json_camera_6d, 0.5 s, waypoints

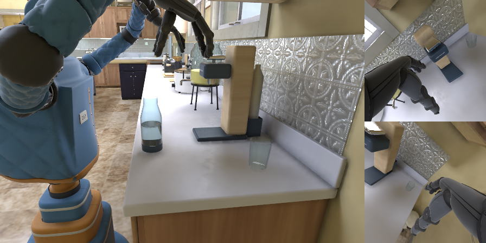R 1 -173 530, -1 94 34, 99 -3 13, 96, tips 17 -13 122, 29 106 124, 6 107 125, -18 107 121. L -59 -313 933, -1 94 34, -99 3 -13, 96, tips 17 13 122, 29 -106 123, 6 -107 125, -18 -107 121. Camera 1309, 1 -94 -34
{"right": {"position": [0.001, -0.173, 0.530], "rotation": [-0.136, -0.336, 0.932, 0.991, -0.035, 0.132], "gripper": 0.096, "thumb": [0.017, -0.013, 0.122], "index": [0.029, 0.106, 0.124], "middle": [0.006, 0.107, 0.125], "ring": [-0.018, 0.107, 0.121]}, "left": {"position": [-0.059, -0.313, 0.933], "rotation": [0.136, 0.334, -0.933, -0.991, 0.034, -0.132], "gripper": 0.096, "thumb": [0.017, 0.013, 0.122], "index": [0.029, -0.106, 0.123], "middle": [0.006, -0.107, 0.125], "ring": [-0.018, -0.107, 0.121]}}

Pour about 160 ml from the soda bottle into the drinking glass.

{"right": {"position": [0.002, -0.211, 0.517], "rotation": [-0.136, -0.335, 0.933, 0.991, -0.034, 0.132], "gripper": 0.096, "thumb": [0.017, -0.013, 0.122], "index": [0.029, 0.106, 0.124], "middle": [0.006, 0.107, 0.125], "ring": [-0.018, 0.107, 0.121]}, "left": {"position": [-0.058, -0.351, 0.919], "rotation": [0.136, 0.334, -0.933, -0.991, 0.034, -0.133], "gripper": 0.096, "thumb": [0.017, 0.013, 0.122], "index": [0.029, -0.106, 0.123], "middle": [0.006, -0.107, 0.125], "ring": [-0.018, -0.107, 0.121]}}
